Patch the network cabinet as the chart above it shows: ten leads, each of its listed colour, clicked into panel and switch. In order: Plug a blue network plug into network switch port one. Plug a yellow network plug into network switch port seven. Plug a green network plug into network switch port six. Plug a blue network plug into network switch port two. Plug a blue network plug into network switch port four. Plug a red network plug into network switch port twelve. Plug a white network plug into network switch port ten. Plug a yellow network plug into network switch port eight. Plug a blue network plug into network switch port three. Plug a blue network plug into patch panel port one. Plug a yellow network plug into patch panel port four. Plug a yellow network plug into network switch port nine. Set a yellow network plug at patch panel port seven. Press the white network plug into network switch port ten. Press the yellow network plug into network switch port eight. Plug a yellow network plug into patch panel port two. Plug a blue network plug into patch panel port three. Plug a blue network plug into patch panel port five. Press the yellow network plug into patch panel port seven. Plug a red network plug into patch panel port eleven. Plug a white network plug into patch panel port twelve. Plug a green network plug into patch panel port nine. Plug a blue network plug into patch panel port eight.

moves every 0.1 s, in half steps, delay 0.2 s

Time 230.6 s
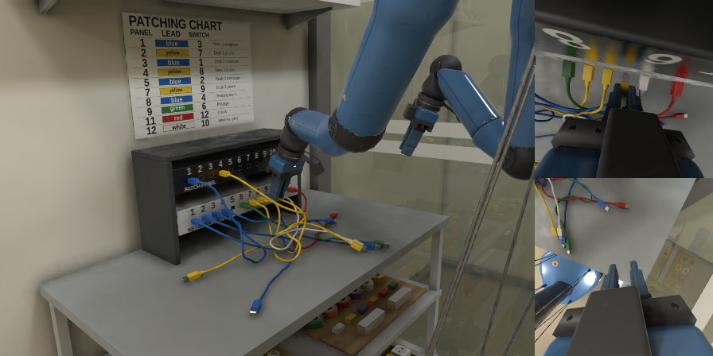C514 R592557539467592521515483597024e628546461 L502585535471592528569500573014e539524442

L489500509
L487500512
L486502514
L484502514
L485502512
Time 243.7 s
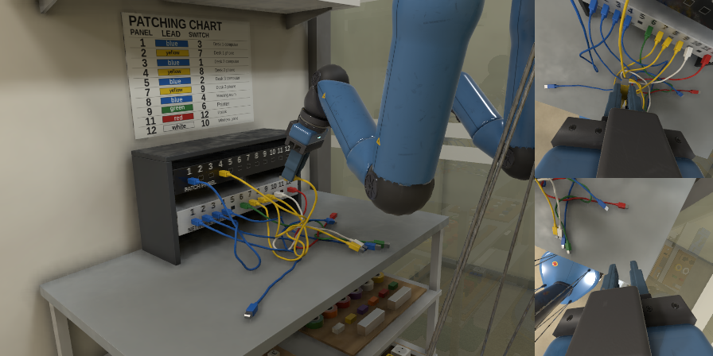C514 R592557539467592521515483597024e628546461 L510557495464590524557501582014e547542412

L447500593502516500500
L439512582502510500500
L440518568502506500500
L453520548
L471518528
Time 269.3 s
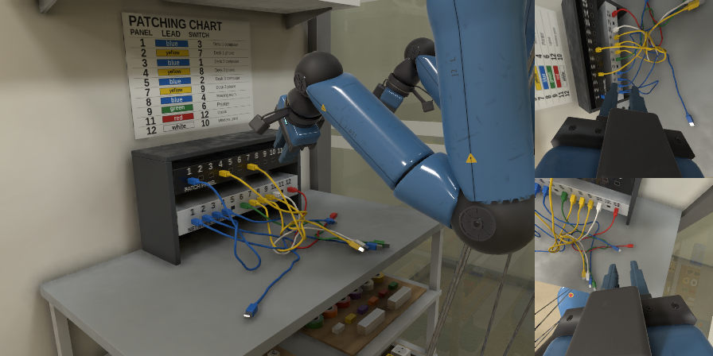C514 R571544534456584531529480594024e628546462 L509540466479566573520575438024e565544371

R579552521496488482500 L549506536486532520500
R554542516490492485500 L551510542484534520500
R531530510489498489500 L554516548482534520500
R513516507493500493500 L559526555478536521500
L562536561476540521500
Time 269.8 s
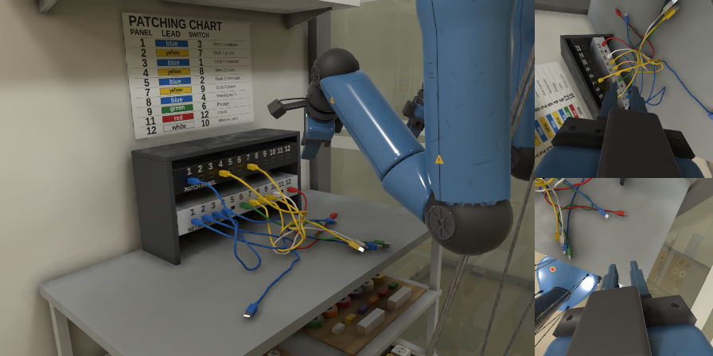C514 R591556538465591523515481597024e628546460 L523543477488572569486567427024e557545377

L560552561470540518500
L557566558463534512500
L546576551456522501500
L535584540449508494500
L525590527443502493500
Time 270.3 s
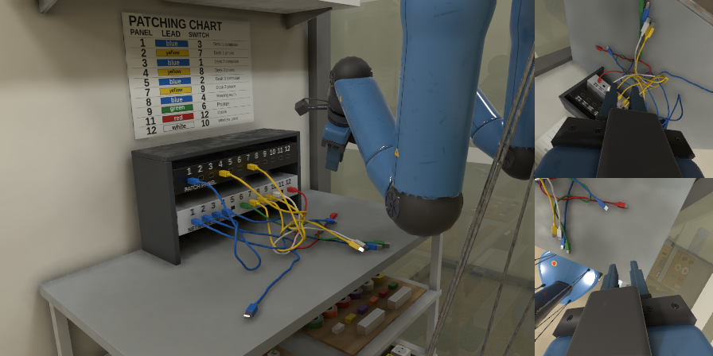C514 R592557539467592521515483597024e628546461 L539557493496588548451540423024e552545399

L518592518443500493500
L512592513457498493500
L505590507471498495500
L500572502486500500500
L500548500
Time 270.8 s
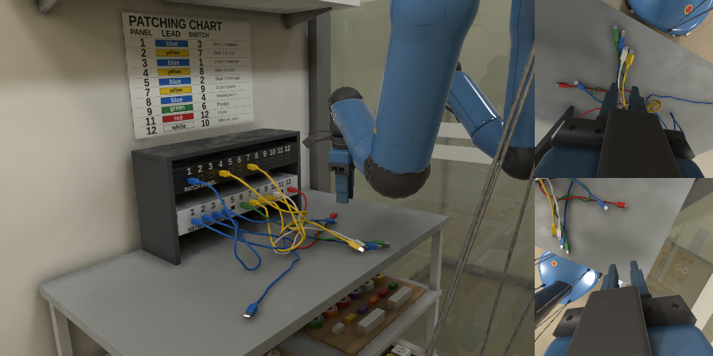C514 R592557539467592521515483597024e628546461 L545583500502600502451503413024e550538421

L500524498
hold
hold
hold
L500500500500500500486
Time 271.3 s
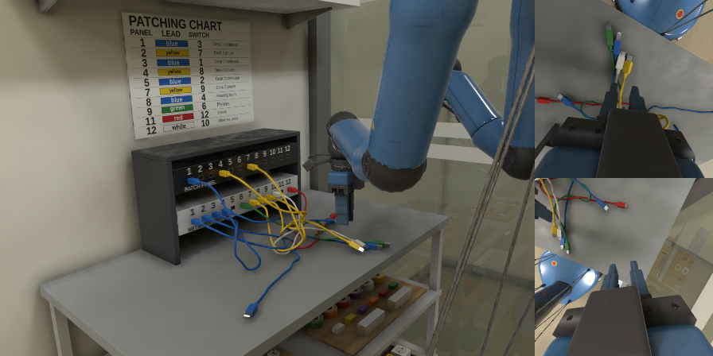C514 R592557539467592521515483597024e628546461 L545592500502600498451500413024e550538421

hold
hold
hold
L500502500
L494514503500502498500
L491530505500504498500
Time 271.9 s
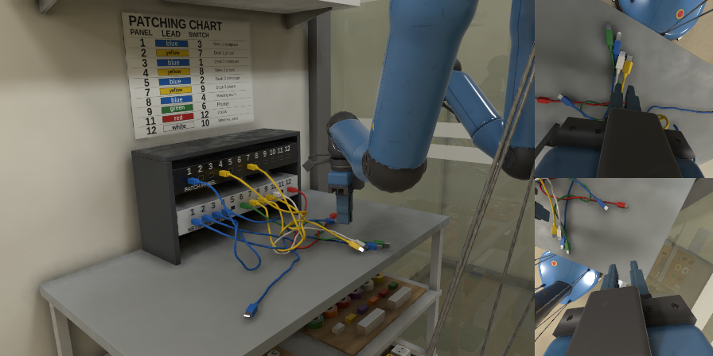C514 R592557539467592521515483597024e628546461 L545592500502600498451500413009e550538421

L491536505500504500500
L492534503500504500500
L496530500
L500526500
L502524500
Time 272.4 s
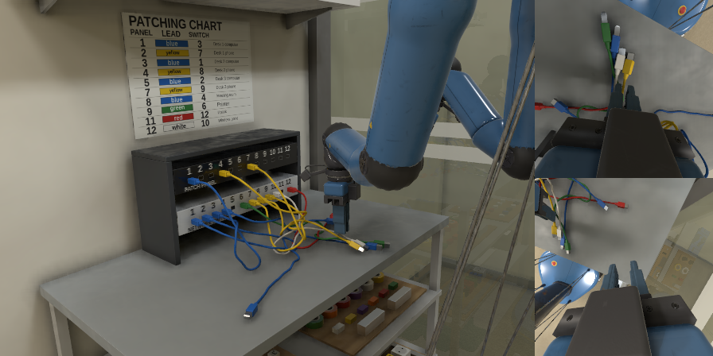C514 R592557539467592521515483597024e628546461 L543600501503600498448499415009e549538423

L502522500
L500512498
L500504498
hold
hold
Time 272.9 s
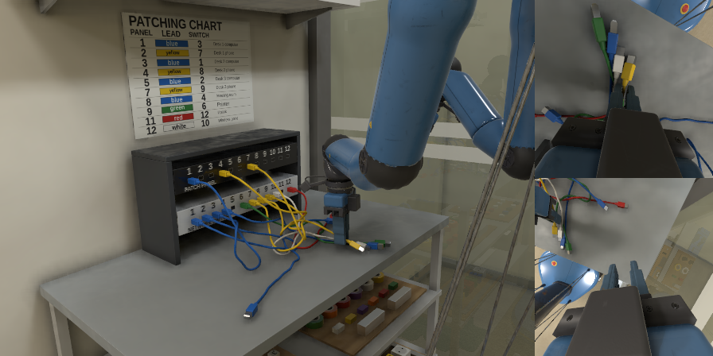C514 R592557539467592521515483597024e628546461 L543606501503600498448500415009e549538423

L490498481500510500500
L479498462500520500500
L472500455500524500500
L471500457500526500500
L473500463500526500500
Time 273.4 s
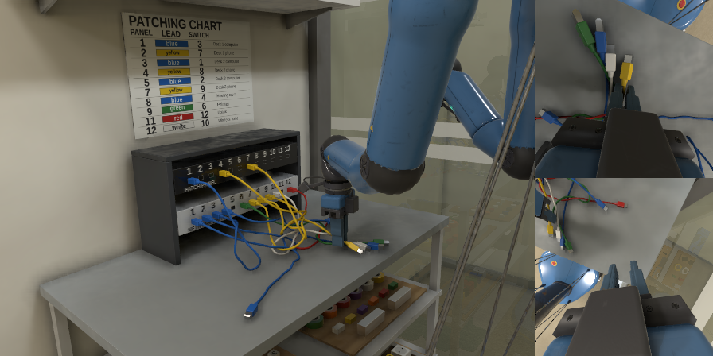C514 R592557539467592521515483597024e628546461 L540606496503600498440500420009e549540416

L478502470500522500500
L488502483498512500500
hold
hold
hold
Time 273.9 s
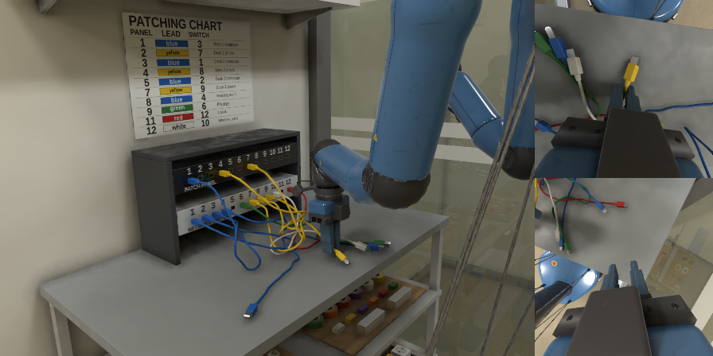C514 R592557539467592521515483597024e628546461 L534606488502600497426500432009e548542411

hold
hold
hold
hold
hold
hold
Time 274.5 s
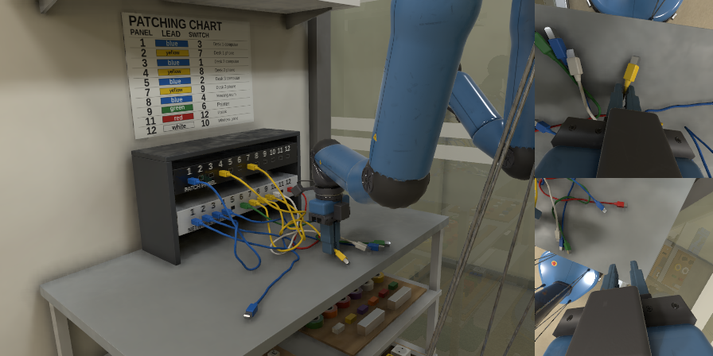C514 R592557539467592521515483597024e628546461 L534606488502600497426500432009e548542411

hold
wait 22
L500500500500500500519
hold
hold
hold
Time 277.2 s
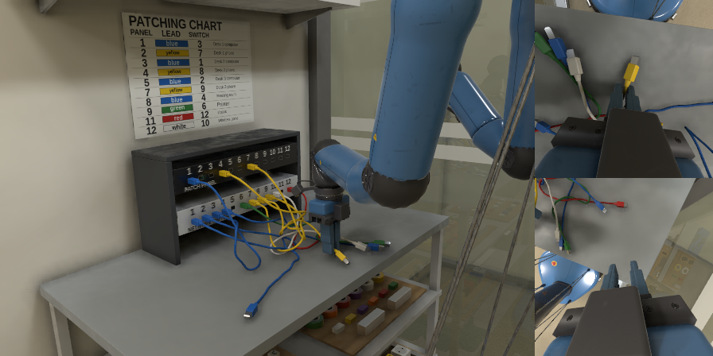C514 R592557539467592521515483597024e628546461 L534606488502600497426500432009e548542411

hold
hold
L500492498
L500472498
L504460498495504505500
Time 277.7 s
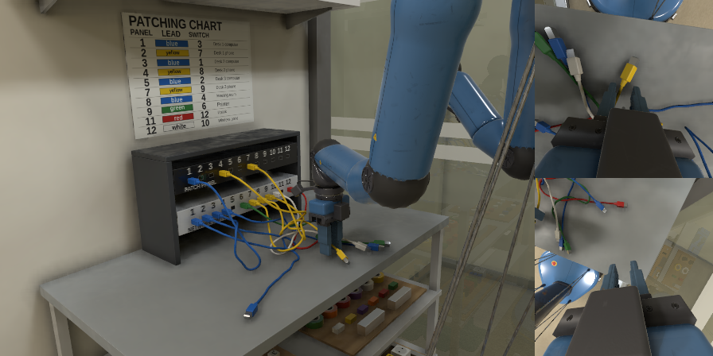C514 R592557539467592521515483597024e628546461 L534605488502600497426500432028e548542411

L511466493487512512500
L519476488482516516500
L522482485480516519500
L520486485480516520500
L518490486484514518500
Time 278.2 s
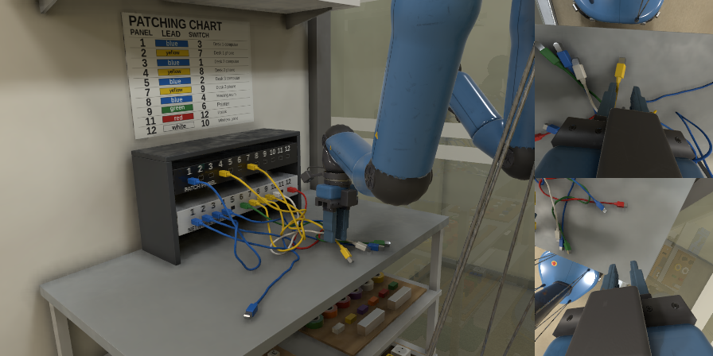C514 R592557539467592521515483597024e628546461 L538597485488598484420480443028e551541414

L513492488489512511500
L505496493495506505500
hold
hold
hold
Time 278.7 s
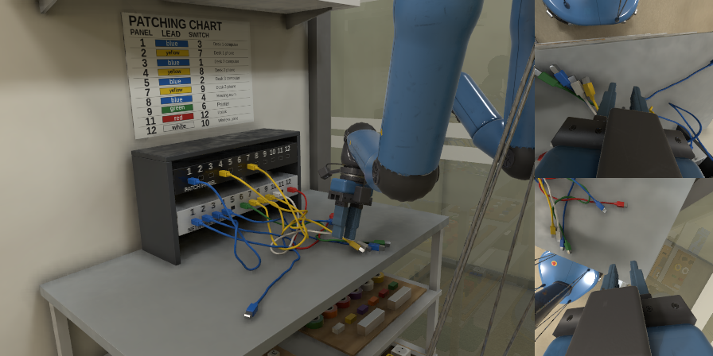C514 R592557539467592521515483597024e628546461 L540596483479595478418471450028e553541416

hold
hold
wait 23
L502500514503490496506
L501500528509480489500
L500502532512474486500
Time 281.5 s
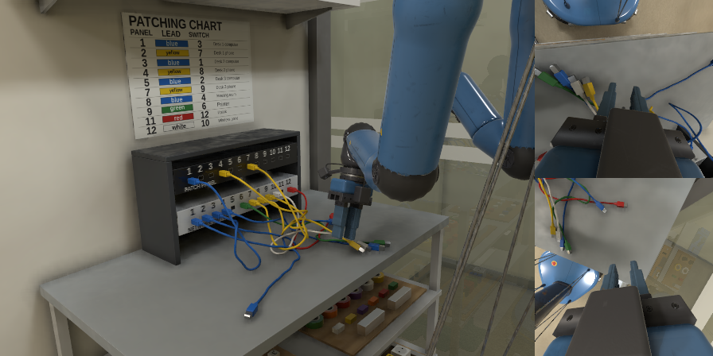C514 R592557539467592521515483597024e628546461 L541596483480595478419471449028e553540417

L500504532512472486497
L502504534514472486500
L502504534517474488500
L502504532517474488500
L502506530515474490500
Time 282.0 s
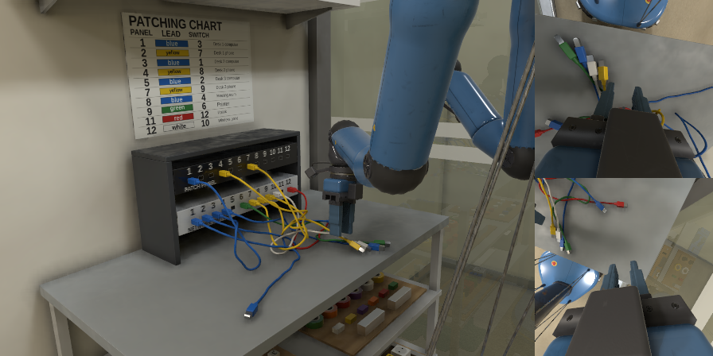C514 R592557539467592521515483597024e628546461 L541597493497599487432488428031e550539420

L500518520509484495500
L501530506504494498500
L502532500
L502528496
L492518485495498505500
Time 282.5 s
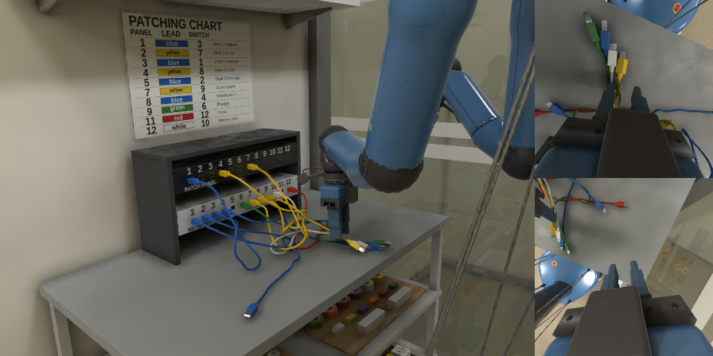C514 R592557539467592521515483597024e628546461 L541602498504600496444499417031e549538421

L483510474487494510500
L479504472485494510500
L479502476487494508500
L486502486493496505500
hold
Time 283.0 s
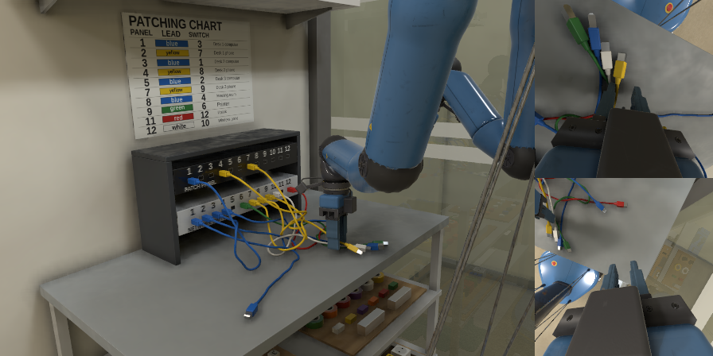C514 R592557539467592521515483597024e628546461 L538606493499599487447489416031e549538421

L500500498498500502500
hold
hold
hold
hold
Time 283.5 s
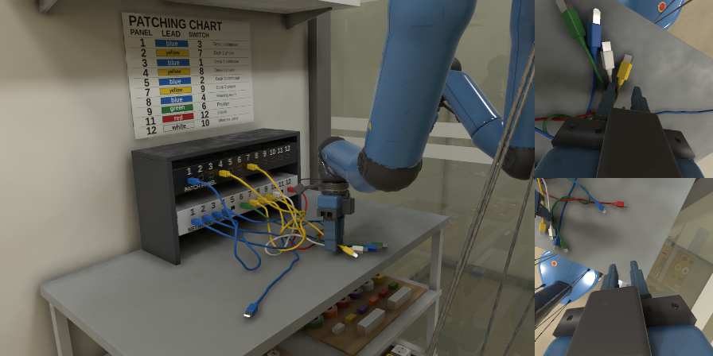C514 R592557539467592521515483597024e628546461 L537606492497599485448485416031e549538422

hold
L492496487500498500509
L485494474500494500500
L487496473498492500500
L493498479496490500500
L502500486494490501500
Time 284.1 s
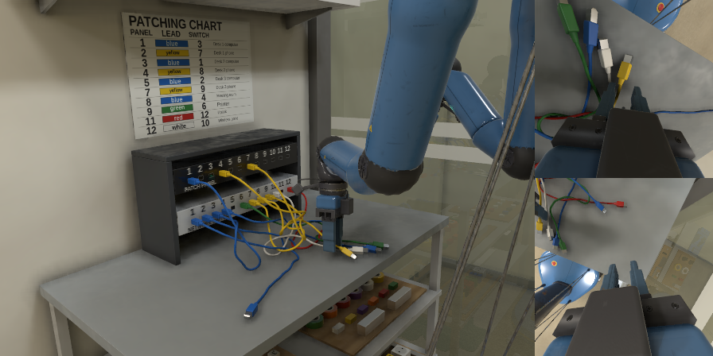C514 R592557539467592521515483597024e628546461 L535605488497599485451485414031e548540418

L509502491492490503500
L511502493492490503500
L511500491492490501500
L511502489492496501500
L511502491492504501500
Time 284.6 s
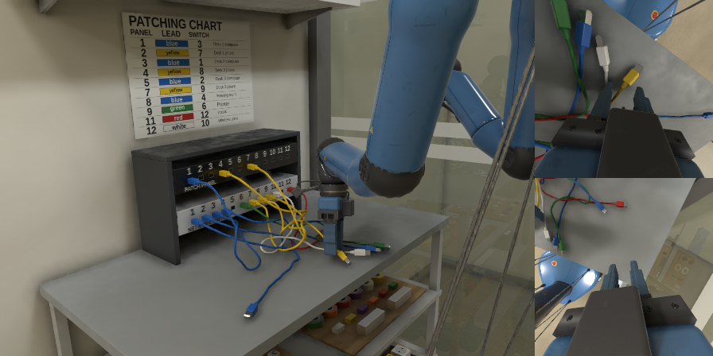C514 R592557539467592521515483597024e628546461 L536605485498598478460479411040e549539419

L509502491492508499500
L509502491492508499500
L507500493494510501500
L505500493494510501500
L503500494
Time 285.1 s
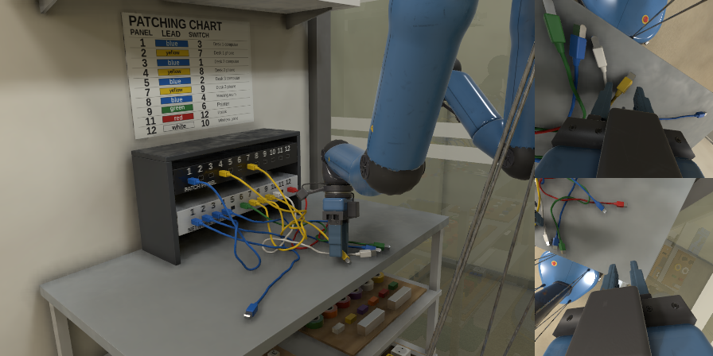C514 R592557539467592521515483597024e628546461 L539606482496596471456473415040e550539420

hold
hold
hold
hold
hold
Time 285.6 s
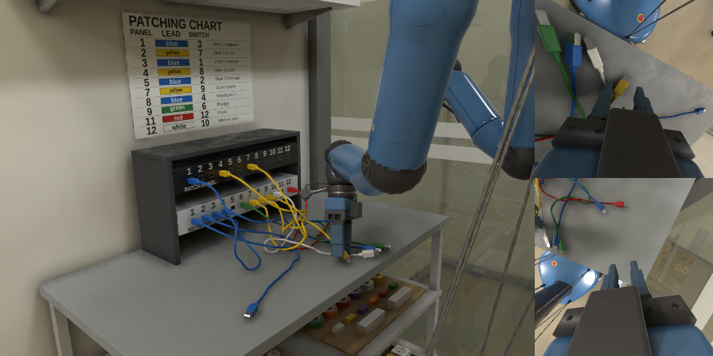C514 R592557539467592521515483597024e628546461 L539606481495595469453471417040e550539420

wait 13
L502502500498504500489
L502502502498510502500
L502502502498512502500
L502502500498512502500
L502502500496512502500
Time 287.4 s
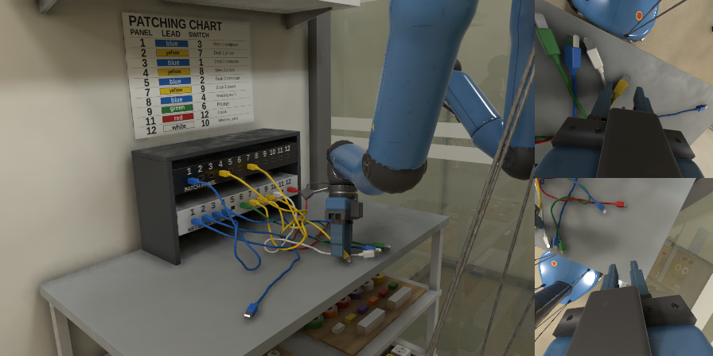C514 R592557539467592521515483597024e628546461 L539606482492595469449469420040e551538421

L502500502498510504500
L502500502498510504500
L502500502498512502500
L502500502498512502500
L500500502498510502500
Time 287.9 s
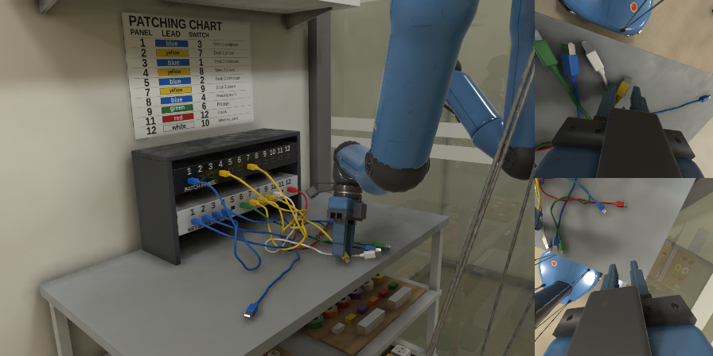C514 R592557539467592521515483597024e628546461 L540606482486594468442466426029e552538421

L500500502498510504500
L502500502498512504500
L502500502498510502500
L502502502498510502500
L502502502498510502500
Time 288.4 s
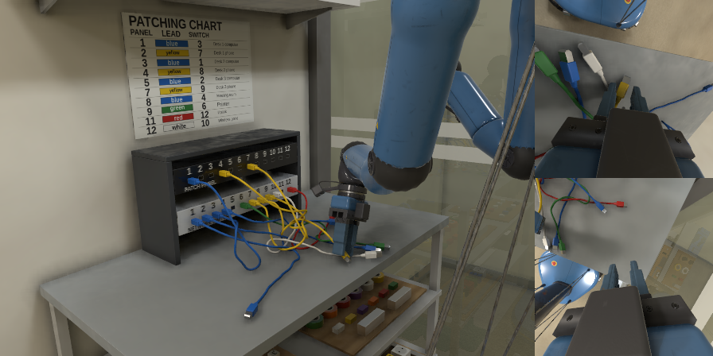C514 R592557539467592521515483597024e628546461 L540606483479593469435463434029e553538422

L502502502500510502500
L502502502500506502500
L502502500
hold
hold
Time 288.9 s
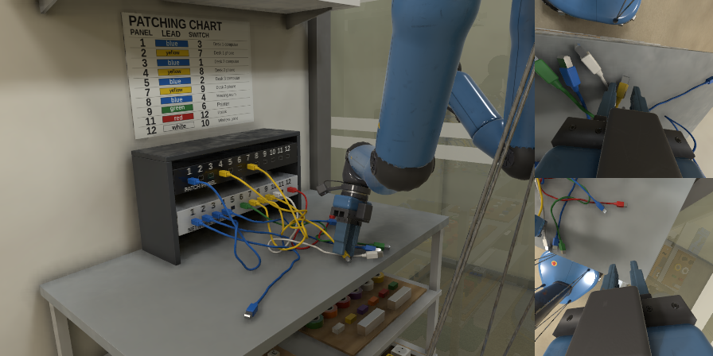C514 R592557539467592521515483597024e628546461 L541606483476592470432461438029e554538422

hold
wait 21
L502504500
L502508500
hold
L502506500
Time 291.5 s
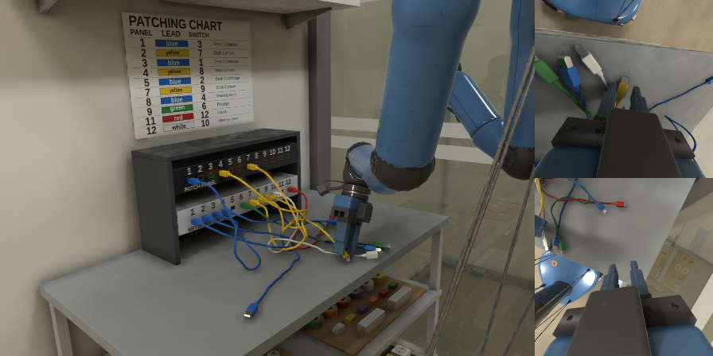C514 R592557539467592521515483597024e628546461 L541606483476592470432461438028e554538422

hold
hold
L502506500500500500472
hold
hold
hold
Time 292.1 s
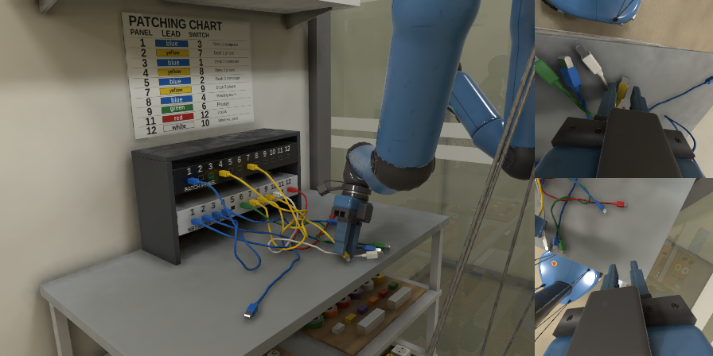C514 R592557539467592521515483597024e628546461 L541606483475592470432461438024e554538422

L500502500500500498500
hold
L500502500500500500500
hold
hold
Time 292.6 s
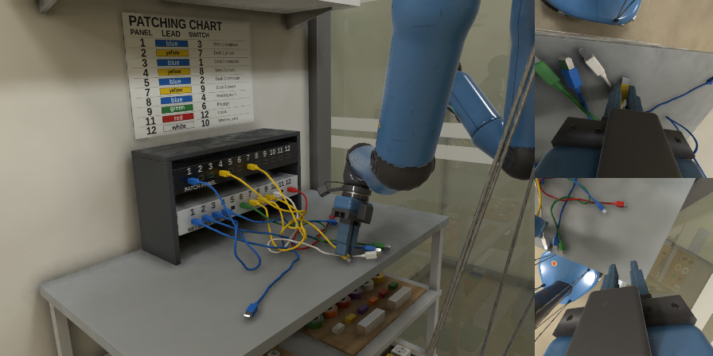C514 R592557539467592521515483597024e628546461 L541607483476592469432461438014e554538422

hold
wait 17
L492476501507490491500
L484448504514478482500
L479434509522466479500
L475432511528454479500
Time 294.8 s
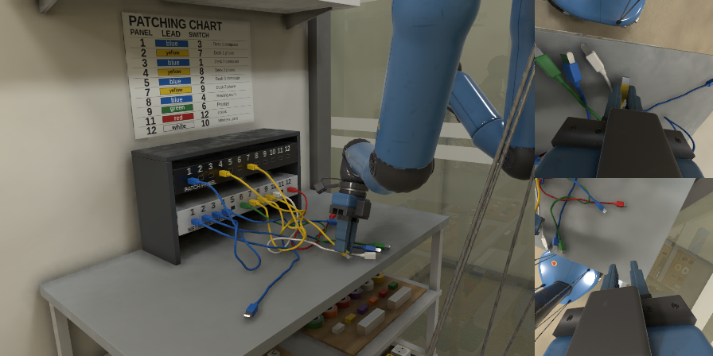C514 R592557539467592521515483597024e628546461 L539601484484595473435469431014e552539420

L471434510530446478500
L471438510532442478500
L471440512530442478500
L473442511526442479500
L473444511522442479500
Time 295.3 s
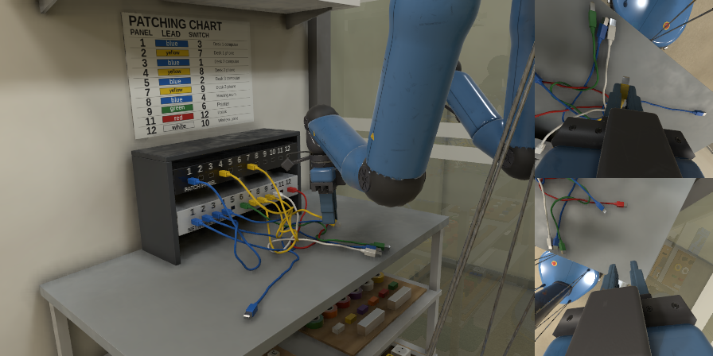C514 R592557539467592521515483597024e628546461 L532583487512599501475504403014e546542411

L473450509518442480500
L472458505512442482500
L472464499506442483500
L469470498502440486500
L467474496500438486500
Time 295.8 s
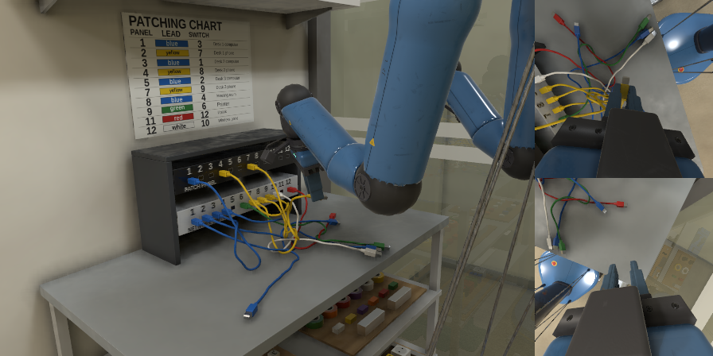C514 R592557539467592521515483597024e628546461 L524570488522594525532518407014e544543406

L467474494500440486500
L469474492499440488500
L469476492499438488500
L467478492501438490500
L461478493499438492500
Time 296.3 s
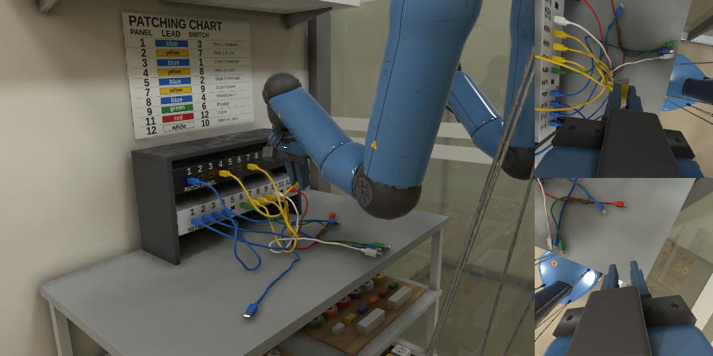C514 R592557539467592521515483597024e628546461 L514562487514592538584509447014e543543403

L457478493499438492500
L451482494499438492500
L447486492499438494500
L444486491500438496500
L442486489500438496500
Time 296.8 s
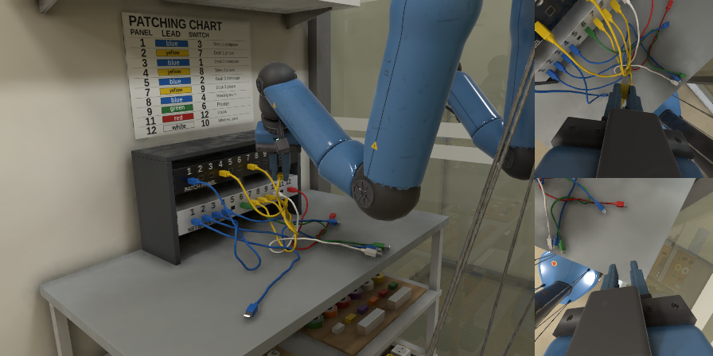C514 R592557539467592521515483597024e628546461 L501557485496591541600502504014e542543403

L441488491500438498500
L445490493498442498500
L467494494498466498500
L490496497500490500500
hold
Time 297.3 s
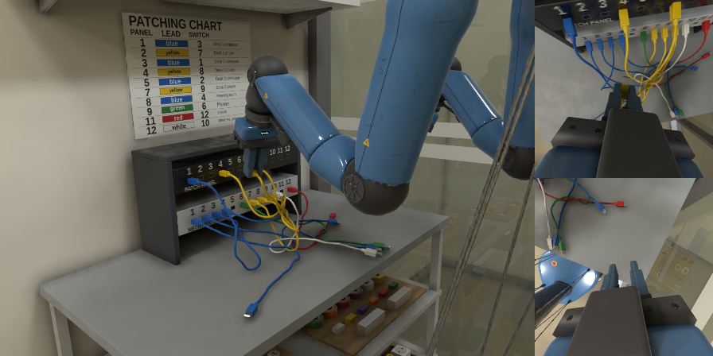C514 R592557539467592521515483597024e628546461 L488555483481592535588500548014e539542406

hold
hold
hold
hold
hold
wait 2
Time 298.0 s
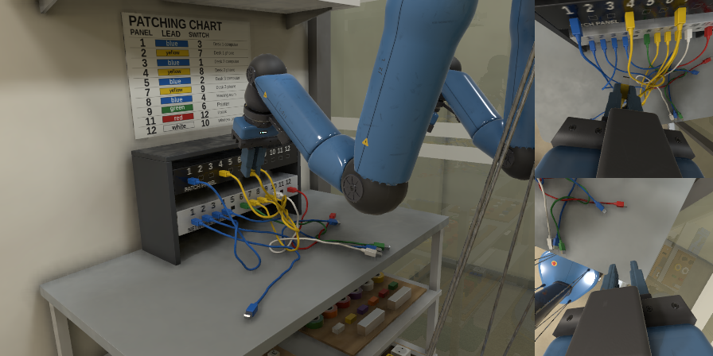C514 R592557539467592521515483597024e628546461 L488555483481592535588500548014e539542406

hold
L480500504500488500500
L457502511500474500500
L438508518498468500500
R500500500 L424512525498466500500
L425516531500472500500
L435518532500482500500
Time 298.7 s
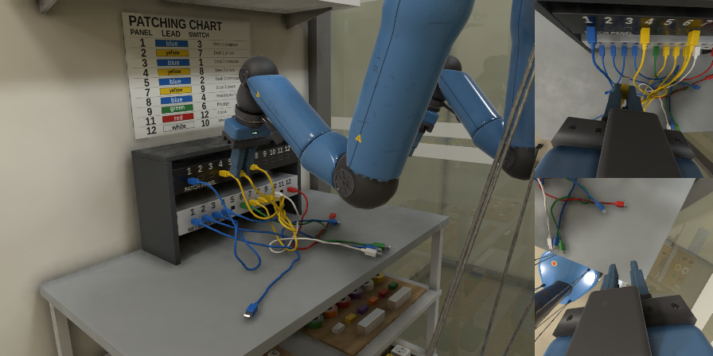C514 R592557539467592521515483597024e628546461 L478556486475592530577500564014e533539413

L457518525
L476514517500498502500
L489506509
hold
hold
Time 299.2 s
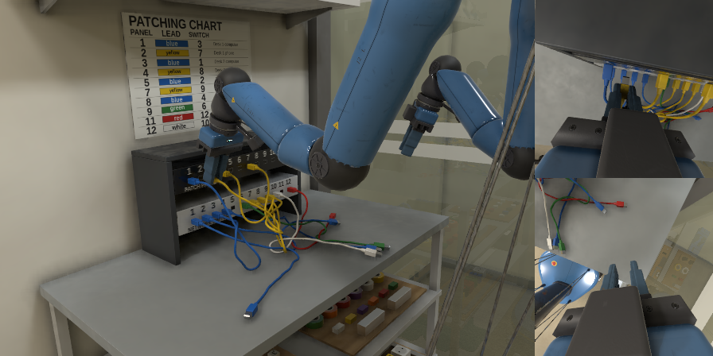C514 R592557539467592521515483597024e628546461 L465561493471592527568500573014e527535419

hold
L495498505
L491498509502502500500
L489498511
L489500511500500500500
